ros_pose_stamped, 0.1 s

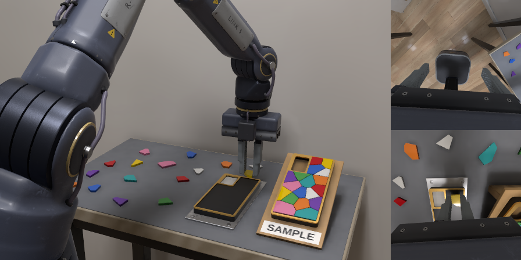R 279 -612 47, 0 0 -100, -67 -74 0, 17. L 446 -8 250, 0 0 -100, 0 -100 0, 110. Base. Camera -485 -191 437, 88 -35 -33, -37 -93 0
right_pose: {position: {x: 0.2795, y: -0.6122, z: 0.0471}, orientation: {x: -0.934, y: 0.358, z: 0.001, w: 0.001}}
right_gripper: {position: 0.0173}
left_pose: {position: {x: 0.4457, y: -0.0077, z: 0.2504}, orientation: {x: -1.000, y: 0.000, z: 0.001, w: 0.001}}
left_gripper: {position: 0.1100}
base: {forward: 0.0000, left: 0.0000, turn_left: 0.000}

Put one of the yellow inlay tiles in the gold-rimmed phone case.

right_pose: {position: {x: 0.2734, y: -0.6168, z: 0.0390}, orientation: {x: -0.922, y: 0.388, z: -0.001, w: 0.000}}
right_gripper: {position: 0.0117}
left_pose: {position: {x: 0.4457, y: -0.0074, z: 0.2507}, orientation: {x: -1.000, y: 0.000, z: 0.000, w: 0.000}}
